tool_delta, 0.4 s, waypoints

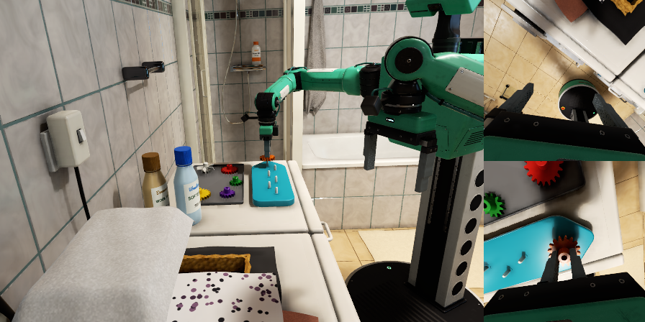R 84 450 1294, 0 100 0, 17 0 98, 20. L 275 256 593, 0 100 0, -43 0 90, 110. Camera 533, -2 35 94, 100 4 0

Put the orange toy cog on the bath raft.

R500498513500500501480 L500500500500500500500
